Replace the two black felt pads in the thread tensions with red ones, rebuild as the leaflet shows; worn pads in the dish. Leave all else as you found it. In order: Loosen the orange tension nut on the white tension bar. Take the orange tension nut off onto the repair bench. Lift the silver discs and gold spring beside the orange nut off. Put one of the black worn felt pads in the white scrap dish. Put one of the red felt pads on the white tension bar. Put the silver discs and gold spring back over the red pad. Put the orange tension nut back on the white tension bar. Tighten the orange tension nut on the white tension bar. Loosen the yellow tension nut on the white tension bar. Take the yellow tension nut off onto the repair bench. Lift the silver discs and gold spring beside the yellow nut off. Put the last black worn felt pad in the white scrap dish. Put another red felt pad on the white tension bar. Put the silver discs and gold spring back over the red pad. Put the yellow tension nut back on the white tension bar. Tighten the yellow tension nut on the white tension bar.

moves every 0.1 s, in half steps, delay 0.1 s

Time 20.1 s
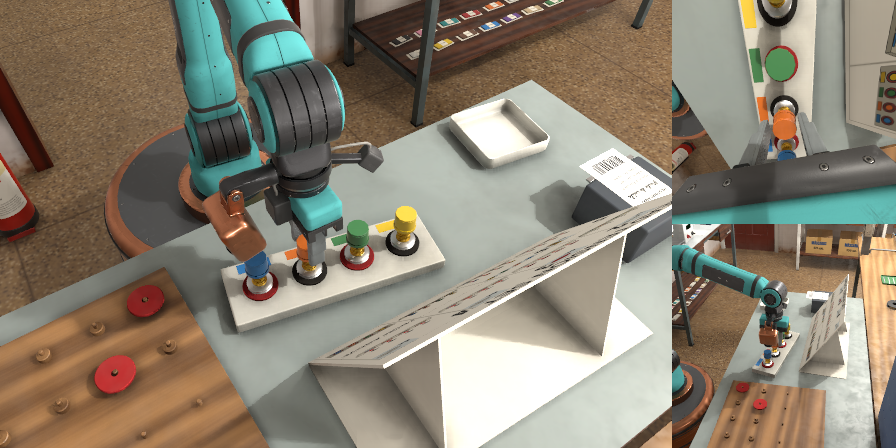C549 R485649366500600500531500405039

R500498502500658500500
R500498502502656500500
R498496502502650500500
R498496502502612500500
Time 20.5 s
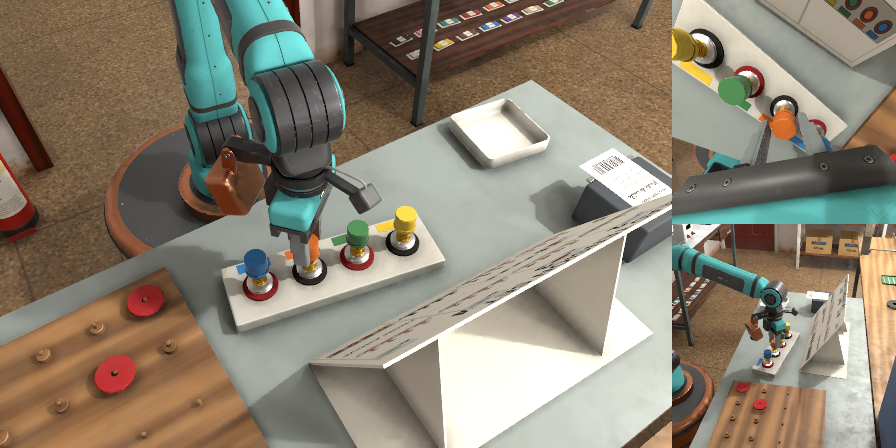C549 R485649366500600499460500408039

hold
hold
R500498502
hold
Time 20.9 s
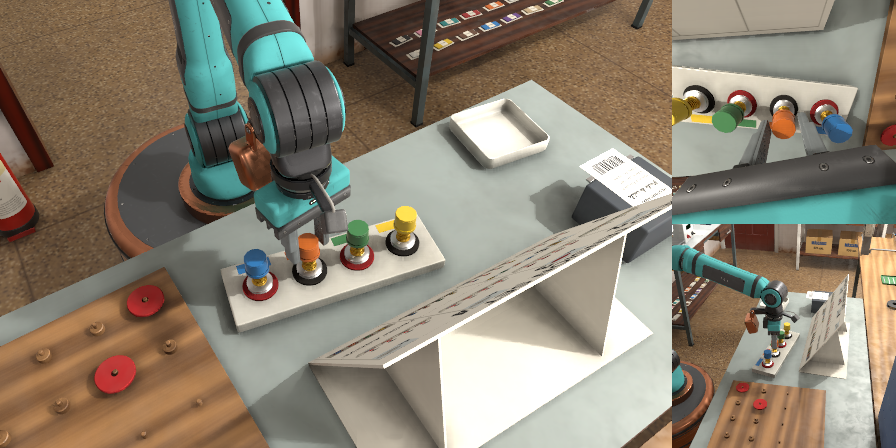C549 R485649366500600500422500437039

hold
R500498504498500500462
hold
hold
